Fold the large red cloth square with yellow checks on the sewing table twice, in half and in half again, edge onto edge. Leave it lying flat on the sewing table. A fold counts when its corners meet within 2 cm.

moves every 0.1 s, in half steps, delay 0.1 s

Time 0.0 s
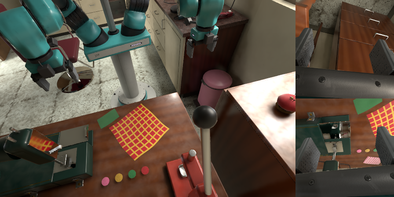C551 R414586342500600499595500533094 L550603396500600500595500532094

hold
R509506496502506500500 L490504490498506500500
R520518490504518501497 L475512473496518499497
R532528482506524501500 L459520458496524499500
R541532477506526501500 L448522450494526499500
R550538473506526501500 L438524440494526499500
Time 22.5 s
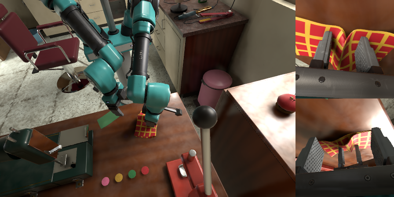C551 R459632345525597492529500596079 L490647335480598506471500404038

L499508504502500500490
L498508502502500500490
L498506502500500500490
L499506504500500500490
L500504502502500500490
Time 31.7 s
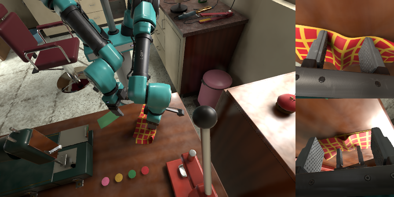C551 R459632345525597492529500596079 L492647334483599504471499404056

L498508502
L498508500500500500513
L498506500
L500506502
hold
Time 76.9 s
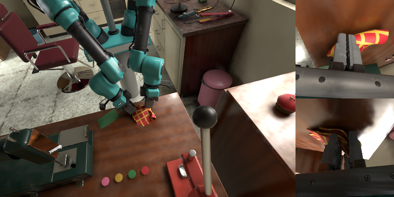C551 R468644348550585485478529593016 L487644353480592466523471407002

R500492502
R500488502
R500484502
R499482504
R501482504
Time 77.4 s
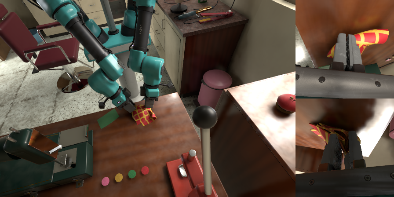C551 R468640349550585485478529593016 L487644353480592466523471407002

R502486502
R500492502
hold
hold
hold
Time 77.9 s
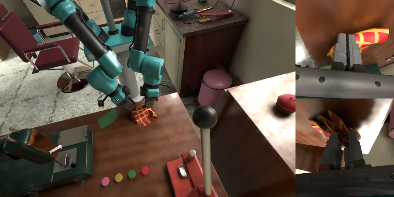C551 R468638349550585485478529593016 L487644353480592466523471407002

hold
R492486499505498497504 L500496500504498499500
R484470497512496492508 L498490500510498500500
R477460494514496490500 L494476499512500500500
R475458491514496490507 L493462497512500500500
R474460489514498490500 L491450492512500500500
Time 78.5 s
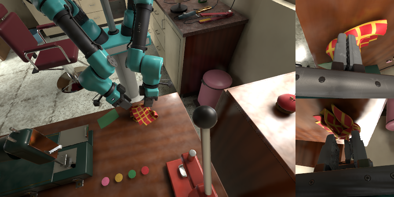C551 R463630348556583494477522595031 L486639353481594473524478405002

R471466482516498493506 L492442490512500500500
R472466476514498492500 L492438488512500500500
R473466471514498490506 L494436489512500500500
R472468466514498490500 L495434485512500500500
R472470464514498490507 L497430483512500500500
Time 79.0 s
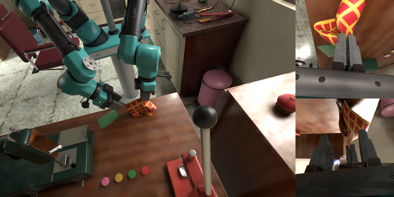C551 R455621342562578506477512597043 L484622350481597483524488404002

R476472465514498490500 L497430481512500500500
R480478468514500492506 L497436481512500500500
R484480475514500492500 L499446486512500502500
R487484481514500490500 L500460490510500502500
R492492488 L501478494506500499500
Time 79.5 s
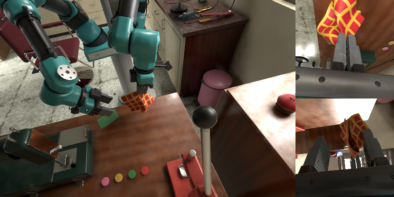C551 R450615334568571516476501597056 L484606346480598494524499403002

hold
L500500500
R500500500
hold
hold
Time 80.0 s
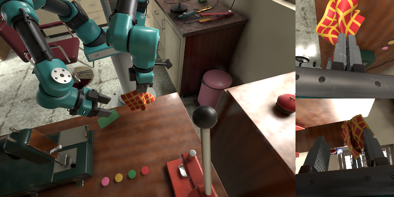C551 R450615334569571516476500597056 L483605346480598495524499403002

hold
hold
hold
hold
L500500500502500502500
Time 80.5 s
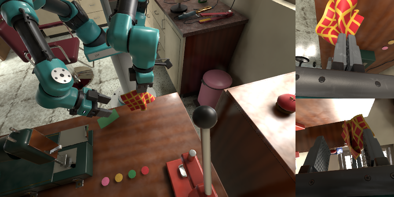C551 R450615334569571516476500597056 L483605346480598495524499403002

hold
hold
hold
hold
hold
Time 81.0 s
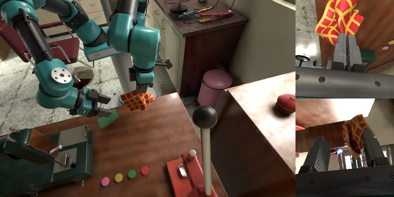C551 R450615334569571516476500597056 L483605346479598495524500403002

hold
hold
hold
hold
hold
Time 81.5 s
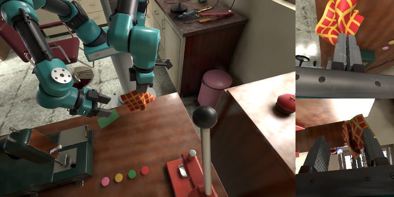C551 R450615334569571516476500597056 L483605346480598495524500403002

hold
hold
hold
hold
hold
